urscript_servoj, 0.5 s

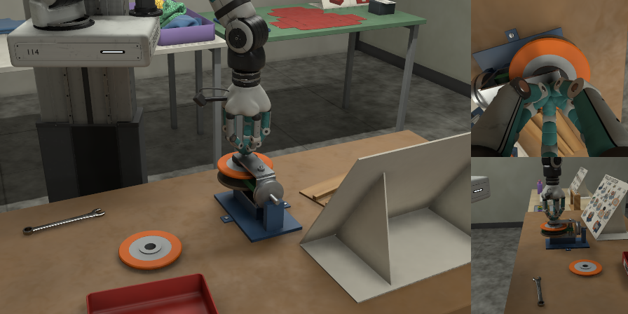R joints -58 39 107 0 34 -76, 332 437 134, 0 0 -100, -69 73 0, 2, tips 0 -8 144, 9 -3 145, 5 8 144, -5 7 144, -8 -3 145. Torso joints 861. Camera 1439 380 664, -89 3 -45, 3 100 1
servoj([-1.0111, 0.6778, 1.8646, 0.0007, 0.5934, -1.3193])
rq_move(253)
set_thumb([0.000, -0.008, 0.144])
set_index([0.009, -0.003, 0.145])
set_middle([0.005, 0.008, 0.144])
set_ring([-0.005, 0.007, 0.144])
set_little([-0.008, -0.003, 0.145])
set_torso([0.861])

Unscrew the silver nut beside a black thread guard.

servoj([-1.0107, 0.6817, 1.8664, -0.0019, 0.5852, -2.3236])
rq_move(255)
set_thumb([0.000, -0.004, 0.141])
set_index([0.001, 0.000, 0.140])
set_middle([0.001, 0.001, 0.139])
set_ring([-0.001, 0.002, 0.141])
set_little([-0.001, 0.000, 0.140])
